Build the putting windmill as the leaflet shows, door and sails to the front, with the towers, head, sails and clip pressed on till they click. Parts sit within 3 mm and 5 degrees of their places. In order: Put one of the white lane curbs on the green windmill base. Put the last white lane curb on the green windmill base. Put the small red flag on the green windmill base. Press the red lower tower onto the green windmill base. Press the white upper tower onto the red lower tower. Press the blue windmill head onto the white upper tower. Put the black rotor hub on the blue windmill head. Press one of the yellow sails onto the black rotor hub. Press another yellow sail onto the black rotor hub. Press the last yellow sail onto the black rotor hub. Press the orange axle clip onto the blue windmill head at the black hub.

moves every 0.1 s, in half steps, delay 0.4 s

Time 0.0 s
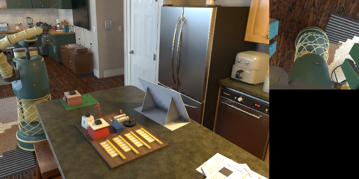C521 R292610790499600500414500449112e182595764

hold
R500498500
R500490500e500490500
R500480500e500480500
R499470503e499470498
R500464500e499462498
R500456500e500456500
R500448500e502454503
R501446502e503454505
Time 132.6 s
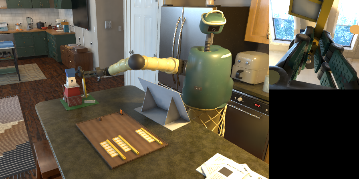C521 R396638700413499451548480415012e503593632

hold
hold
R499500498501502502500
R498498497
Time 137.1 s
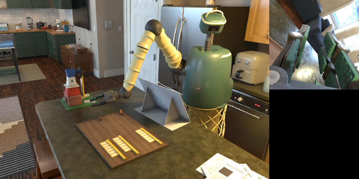C521 R431653594406521474467433566028e533537646

R547520408454558466500
R551518410452558467500
R553520414450558468500
R556520416449558466500
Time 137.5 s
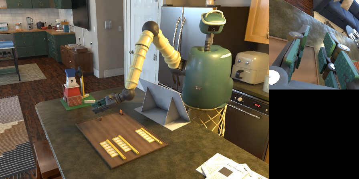C521 R438656575410544499480462590028e526541647

R563522415449556466500
R563524415453556464500
R564526417455554461500
R561524416460552456500e475560480
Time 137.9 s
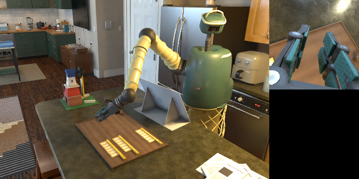C521 R449660556427567515517497598028e521552641

R562520410467546452500e479570475
R568518400474534448500e484588463
R572520398481524453500e500598450
R570524404490514465500e524596436
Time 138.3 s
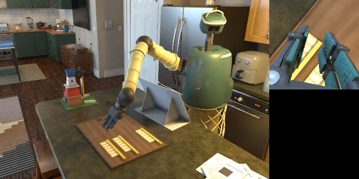C521 R463665537455588513558518579028e515564636

R557532425496506480500
R532538459
R512536489497500499500
hold
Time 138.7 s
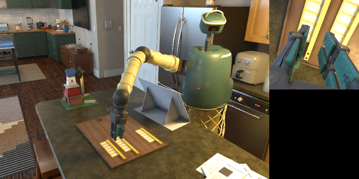C521 R478668516491600502582506557028e513582627

hold
R502500499
hold
R499510498
